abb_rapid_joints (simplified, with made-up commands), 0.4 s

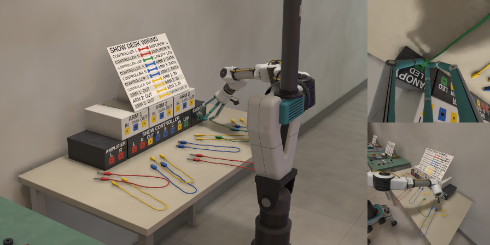R joints 85 60 -101 45 124 -45 -131, 722 -668 37, 58 14 -80, -22 98 1, 9, tips 0 -21 198, -3 2 198, -8 0 202. Torso joints 352. Base. Camera -625 1408 940, 54 -76 -35, -81 -58 1
MoveAbsJ [85.0,59.8,-100.8,44.7,123.7,-44.9,-131.3], v10, fine, tool0;
g_MoveTo 9.0;
Set_thumb [0.0,-20.8,197.5];
Set_index [-3.3,1.6,197.5];
Set_middle [-8.2,0.3,202.0];
Set_torso [351.8];
Set_base [0.0,0.0,0.0];

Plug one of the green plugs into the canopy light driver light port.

MoveAbsJ [83.7,56.5,-98.6,38.6,124.4,-47.0,-133.7], v80, fine, tool0;
g_MoveTo 47.6;
Set_thumb [0.0,6.7,187.2];
Set_index [-35.2,-20.2,176.1];
Set_middle [37.2,-22.1,174.1];
Set_base [0.1,0.1,0.0];
